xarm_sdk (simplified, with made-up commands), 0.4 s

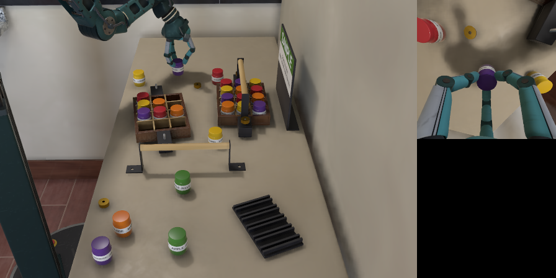R 507 214 918, 1 0 -100, -88 48 0, 32, tips 0 -24 152, 22 13 152, -20 12 152. Base. Camera -4 -1166 1632, 34 74 -59, 91 -42 -1
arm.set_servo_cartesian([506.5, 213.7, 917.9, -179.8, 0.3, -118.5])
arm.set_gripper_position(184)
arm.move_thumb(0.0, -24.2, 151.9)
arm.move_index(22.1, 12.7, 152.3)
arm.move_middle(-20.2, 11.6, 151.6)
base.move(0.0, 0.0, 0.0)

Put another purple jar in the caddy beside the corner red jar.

arm.set_servo_cartesian([464.2, 152.4, 948.9, -180.2, -0.3, -119.0])
arm.set_gripper_position(95)
arm.move_thumb(0.0, 5.9, 134.8)
arm.move_index(-15.1, -9.3, 124.2)
arm.move_middle(15.9, -8.4, 125.5)
base.move(-0.2, 0.0, 0.0)
